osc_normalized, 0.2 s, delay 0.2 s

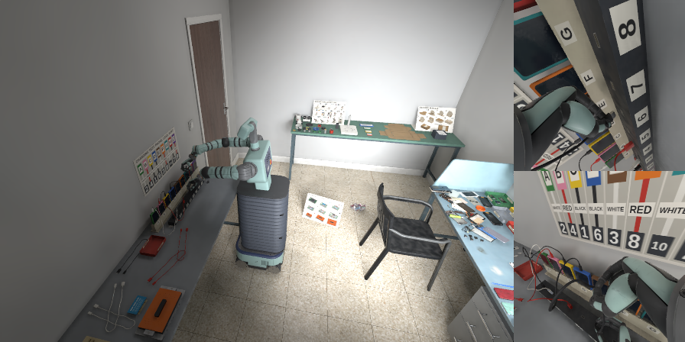R 590 122 1028, -23 69 -69, 97 20 -12, 0, tips 15 33 91, 16 44 91, 5 38 54. L 584 125 851, 6 91 -42, -99 10 7, 1, tips 14 -31 104, 14 -46 105, 3 -44 105. Base. Camera -325 1643 2147, 18 -81 -55, -98 -21 -1

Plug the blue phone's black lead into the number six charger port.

[0.000, 0.000, 0.000, 0.000, 0.000, 0.000, 1.00, 0.000, 0.000, 0.000, 0.000, 0.000, 0.000, 0.000, 0.000, 0.000, -0.003, 0.001, 0.000, 0.000, 0.000, 0.000, 1.00, 0.000, 0.000, 0.000, 0.000, 0.000, 0.000, 0.000, 0.000, 0.000, 0.000, 0.000, 0.000]
